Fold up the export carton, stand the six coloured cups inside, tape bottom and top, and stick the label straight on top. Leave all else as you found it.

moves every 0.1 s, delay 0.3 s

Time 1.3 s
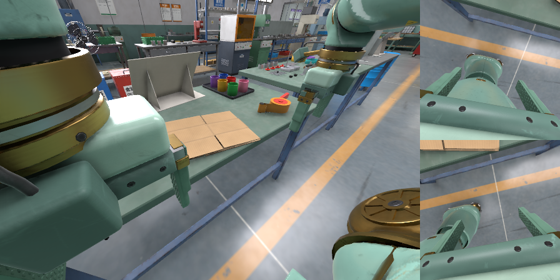C539 R562549328501600501581499559110e611491275 L479543263500600500581500559110e414495233 E464539

hold
R500498499 L500498499
R501494499e498490497 L501494499e501494497
R501488499e497482495 L501488498e503488495
R501483498501500500500e498477496 L501483498501500500500e504483493
R501480498e499475496 L501480499e504480492
R501475499e499473496 L501476499e506477491
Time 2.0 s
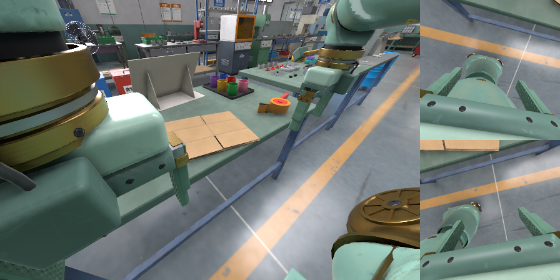C539 R562549328501600501581499559110e610491275 L479543263500600500581500559110e413496233 E464539

R500473499500500501500e498474497 L500474498500500501500e506476490
R500476499e500476498 L500477499e506478491
R501479499e501477499 L500479500e505479492
R501481500e501478500 L500480500e504480492
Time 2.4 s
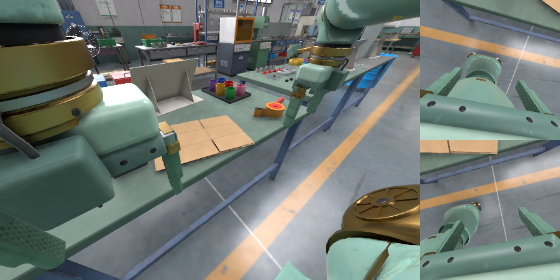C539 R559548332500600502581499559110e605487277 L476542267499600500581500559110e413494233 E464539

R500480500e500478500 L500479499e504479492
R499480499e501479500 L500480499e504480492
R500481499e501479500 L501481499e504480493
R500480500e501479500 L501481500e504480493
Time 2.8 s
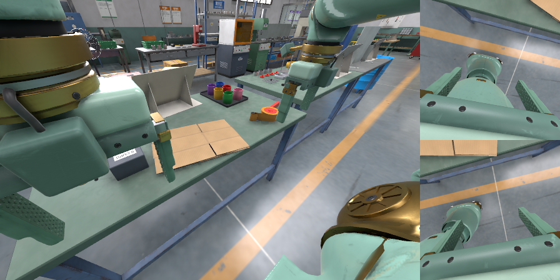C539 R556548336500600502581499559110e602487281 L473542271499600500581500559110e412495234 E464539

R500480500e501480501 L500481500e504480493
R500480500e501479500 L500479500e504480493
R500480499e501479500 L500480500e504480493
R500480499e500479500 L500481500e504480494
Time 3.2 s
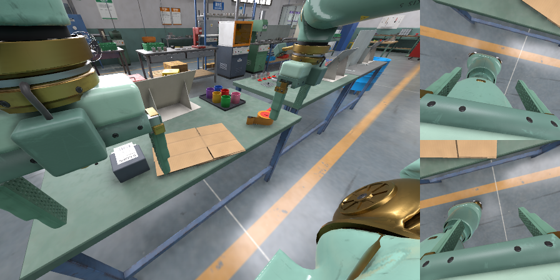C539 R553548340500600502581499559110e599486286 L470542275499600500581500559110e411494234 E464539

R500480500e500479500 L500480500e504480494
R500480500e500479501 L500480500e504480494
R500480500e500480501 L500480500e504480494
R500479500e500480501 L500479500e504480494
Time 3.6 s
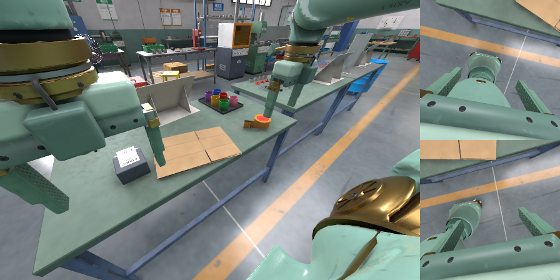C539 R551549344500600502581499559110e597487289 L468543279499600500581500559110e410496235 E464539

R500481500e500480501 L500481499e503481495
R499481500e500480501 L500481500e503480495
R499482500e500480502 L499481500500500499500e503480495
R500484500500500499500e500480503 L499484500e502481496
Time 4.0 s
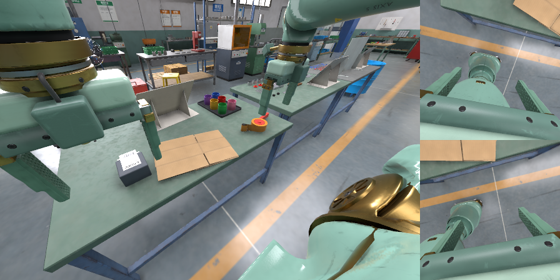C539 R548549347500600502581499559110e594487292 L465543282499600500581500559110e410496236 E464539

R500488500e500484503 L499489500e502485498
R500493500500500500500e500492502 L500493500
L500497501
R500499500
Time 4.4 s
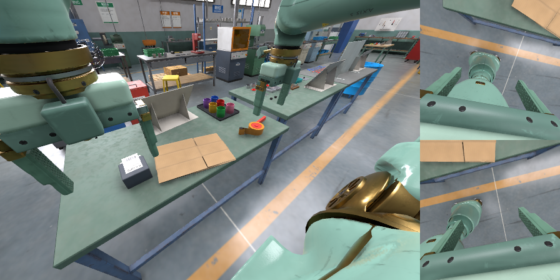C539 R545552351501600502581498559110e592486297 L462546286500600500581500559110e408496237 E464539

hold
hold
hold
hold
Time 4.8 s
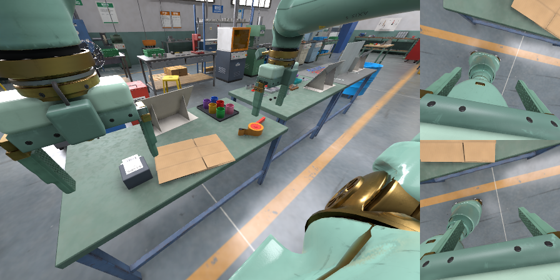C539 R545552351501600501581499559110e592486297 L462546286500600500581500559110e409496237 E464539

L502500499499500499500
L505500498499499496500
L509500498500498492500e494506500
L513500498500497489500e493506499
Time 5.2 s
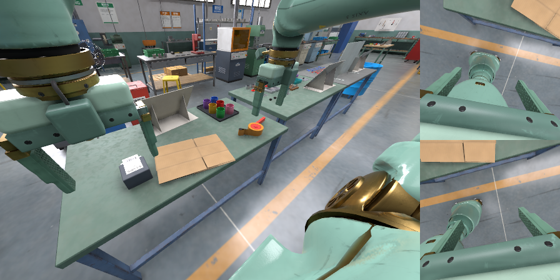C539 R545552351501600502581499559110e592486297 L462546286501600500581500559110e409496238 E464539

L518499497499495486500e491508499
L522497496498494482500e488512499
L525494495496492478500e486514498
L528489495495490474500e484518498
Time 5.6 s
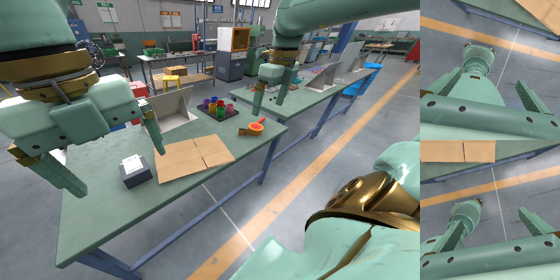C539 R545552351501600502581499559110e592486297 L467546286514599499578490562110e407498237 E464539

L530483495493488471500e482521497
L530475495490485468500e482522496
L528466497487483465500e480525494
L523458500484481463500e480527493
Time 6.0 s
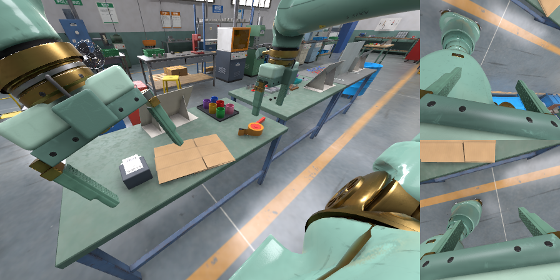C539 R545552351500600502581499559110e592486297 L480541284552586498558467575110e399506237 E464539

L515451504479479460500e480529491
L504445509475478458500e480531489
L491442515471478457500e482533489
L477442521466478455500e482535486
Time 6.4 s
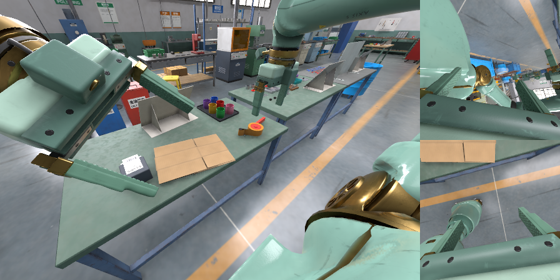C539 R545552351500600502581499559110e592486297 L490524284589545503513468594110e391517234 E464539

L462448528462479453500e483534483
L448459533460480453500
L436473536458482453500
L428489537456483452500
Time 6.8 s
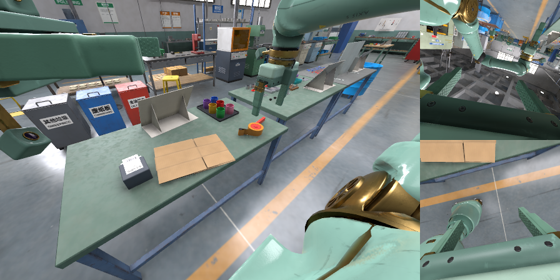C539 R545552351500600502581499559110e592486297 L484502291597494523478514596110e385527229 E464539

L423508536455484452500
L421527532455484452500
L424543523457485454500e495530475
L429554512459485456500e496528472
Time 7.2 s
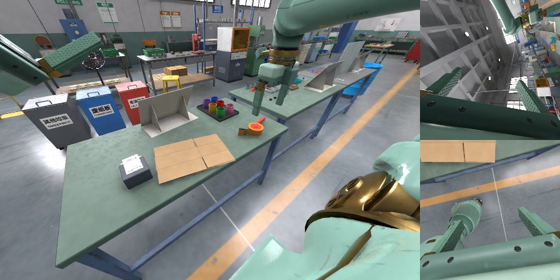C539 R545552351500600502581499559110e592486297 L450494309562462569498587550110e378544217 E464539

L435561500461484458500e497526470
L442564487463484461500e499523468
L451564476466484465500e500520467
L459563468468484469500e501516466
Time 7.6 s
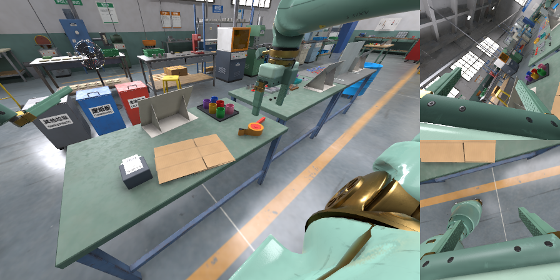C539 R545552351500600502581499559110e592486297 L419517314522487597555583499110e376556204 E464539

L468561462469485473500e503512469
L477555458471486477500e503509471
R500500500 L484550456473487481500e503506472
L489543457476489485500e504503476
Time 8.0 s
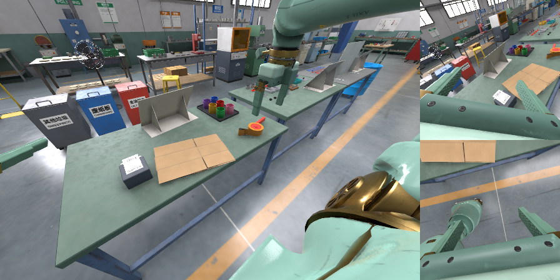C539 R545552351500600502581499559110e592486297 L402541303504523597587547485110e376562192 E464539

L493537457477490487500e503501477
L496531459479491490500e503499482
L497526462482493492500e504498485
L498520467485494494500e503498487
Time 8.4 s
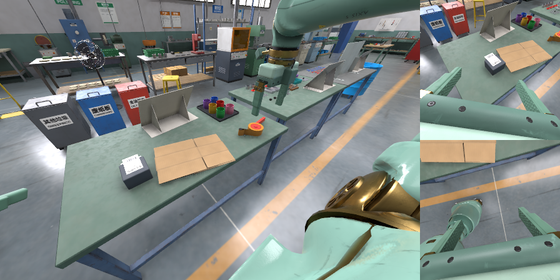C539 R545552351500600502581499559110e592486297 L396562284499557582598516490110e378565179 E464539

L500515473487495496500e501497490
L500511478489496498500e501497493
L500508484492498498500e501498495
L500504490496499499500e501499497
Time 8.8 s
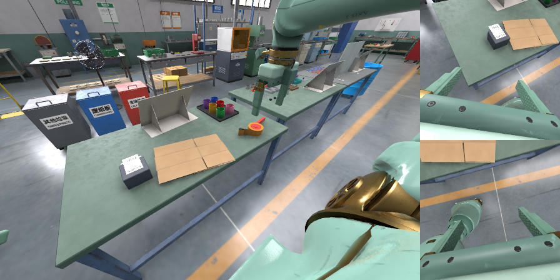C539 R545552351500600502581499559110e592486298 L395572269499576565600502498110e380564171 E464539

L500502496498499500500
L500500499
hold
hold
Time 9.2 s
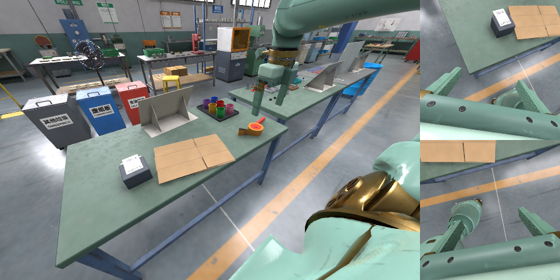C539 R545552351501600502581499559110e592486298 L395576263499582557600500502110e380564169 E464539

hold
R501501499
R502504499500499501500
R504508499499498502500e511511504
R505513498499497502500e517519506
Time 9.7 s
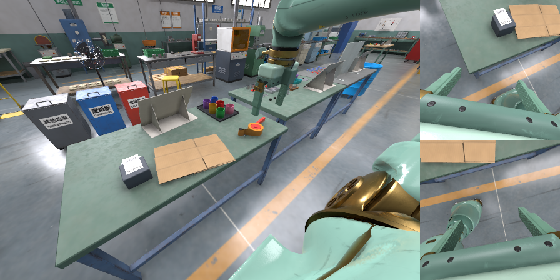C539 R545552351501600502581499559110e592486297 L395576263499582557600500502110e380564169 E464539

R505519497500496503500e521526507
R503524496500495504500e525533509
R498527496501493505500e525540512
R492529496502491506500e522546513
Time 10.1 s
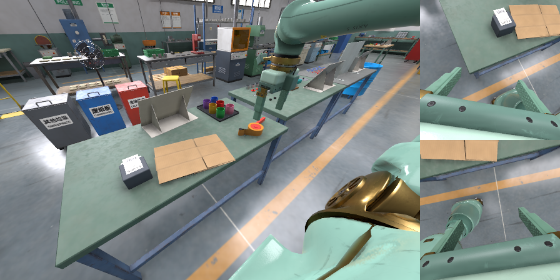C539 R547556350498600501579501562110e596491299 L395575263499582557600500502110e380563169 E464539

R484530495503489507500e519553515
R475528494505488508500e514557517
R467524494507488510500e505558519
R460519493508488511500e498560520 L500500499
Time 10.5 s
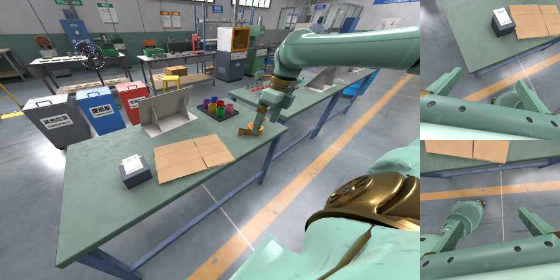C539 R544571348487599502568507573110e609515306 L395575263499582557600500502110e380563169 E464539

R455513492509488511500
R453505492510488512500e484551519
R453499491510489512500e481543517
R455495489510490512500e479537515
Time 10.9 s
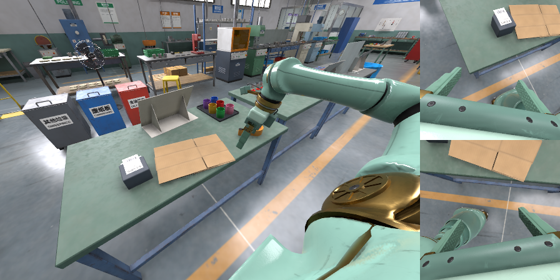C539 R529579346473596509554508584110e610535312 L395575263499582557600500502110e380564169 E464539

R462492489509492511500e479530512
R469491491507494509500
R476491493505495507500
R485494495503497505500
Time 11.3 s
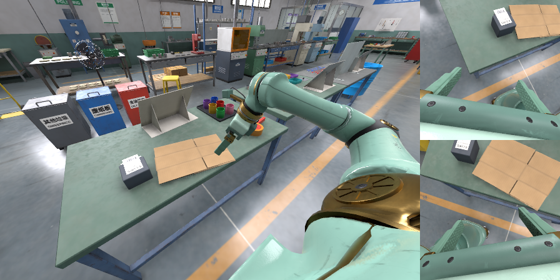C539 R509579342455587517539502592110e601555320 L395576263499582557600500502110e380563169 E464539

R494497497
R499498499501500501500
hold
hold
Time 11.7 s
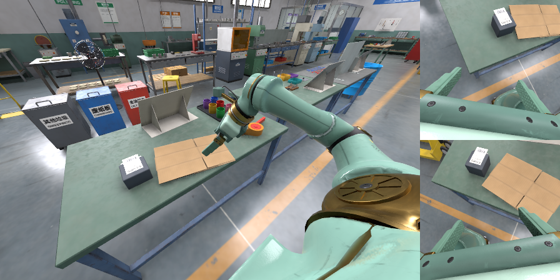C539 R500576339446582520533499594110e594563324 L395575263499582557600500502110e380563169 E464539

E503501
E516509
E535520
E545525
R500500499 E536520
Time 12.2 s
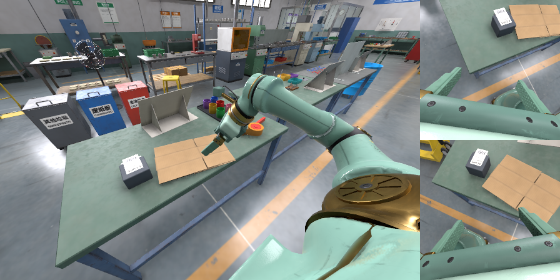C539 R501576339446581521534499594110e595563323 L395575264499582557600500501110e380563170 E465539

hold
hold
hold
hold
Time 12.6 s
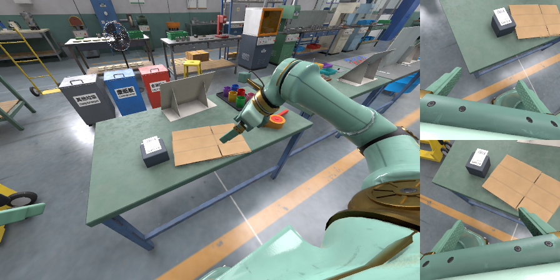C544 R518574338449581529548499588110e608561309 L402574280508582557599500486110e372562189 E473544

hold
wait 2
B501497501
B502491502
B504483504
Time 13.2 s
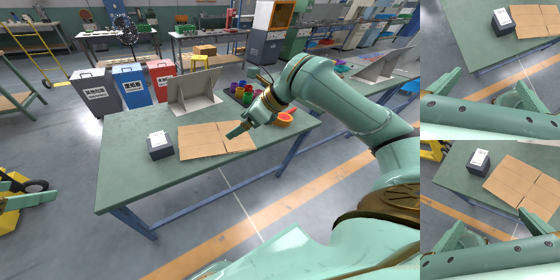C545 R521574338450581530550499586110e610560306 L403573283509582556599500483110e371561193 E475545

B507475506
B509467507
B510461509
B511455511
